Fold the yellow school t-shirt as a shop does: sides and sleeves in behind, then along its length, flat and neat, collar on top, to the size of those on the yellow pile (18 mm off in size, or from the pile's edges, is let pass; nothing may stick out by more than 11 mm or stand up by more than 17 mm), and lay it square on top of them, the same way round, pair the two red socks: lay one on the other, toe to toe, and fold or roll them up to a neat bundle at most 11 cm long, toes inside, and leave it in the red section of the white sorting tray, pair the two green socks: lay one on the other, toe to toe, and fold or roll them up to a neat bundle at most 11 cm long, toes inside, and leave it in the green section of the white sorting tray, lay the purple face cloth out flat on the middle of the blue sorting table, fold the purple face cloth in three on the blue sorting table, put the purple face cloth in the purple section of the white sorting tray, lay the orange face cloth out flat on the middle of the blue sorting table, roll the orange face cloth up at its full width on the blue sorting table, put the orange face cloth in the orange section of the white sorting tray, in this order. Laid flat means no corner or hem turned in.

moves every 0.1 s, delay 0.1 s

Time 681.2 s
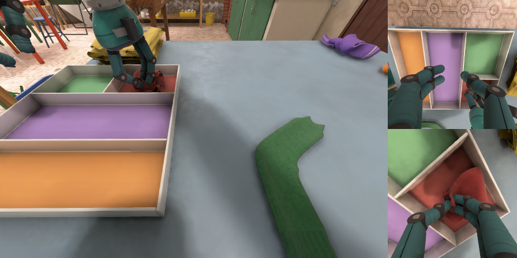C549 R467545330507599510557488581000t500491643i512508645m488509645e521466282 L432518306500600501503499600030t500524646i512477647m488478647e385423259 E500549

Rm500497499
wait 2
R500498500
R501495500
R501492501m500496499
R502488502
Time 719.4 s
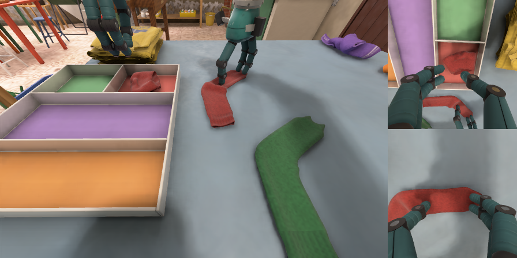C549 R529547346504600503575495566076t500448644i512541647m488541647e572463291 L465523329500600500501500600030t500524646i512477647m488478647e416430284 E500549

Rt500498501m500505500
R501501501t500501501m500502500
Rt500503501
Rt500505501
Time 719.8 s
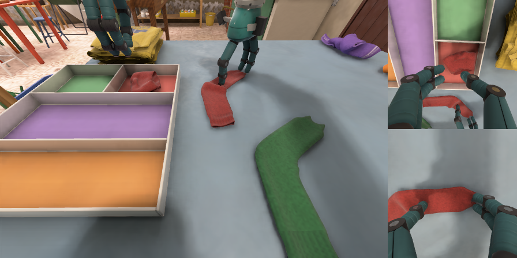C549 R530547347503600503574496567085t500445645i512547646m488547647e573464291 L465523329500600500501500600030t500524646i512477647m488478647e416430284 E500549

Rt500507501
Rt500508501
Rt500508500
Rt500507500
Rt500506500
Rt500503500i500498500m500498500
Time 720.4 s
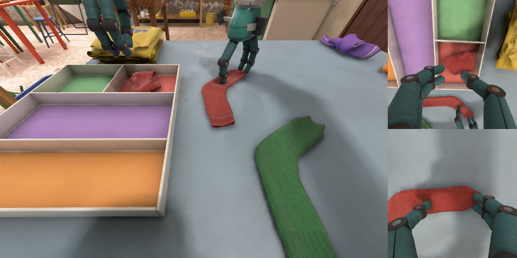C549 R530547347503600503575496567078t500452645i512546646m488547647e573464291 L465523329500600500501500600030t500524646i512477647m488478647e416430284 E500549

Rt500505500i500495500m500495500
Rt500508500i500492500m500493500
R501500500t500507500i500494500 L500499500500501500500t500499500i500501500
R501499500t500501500i500501500m500501500 L501499500500505499500
R501497500t500495500i500507500m500505500 L502500500500509499500
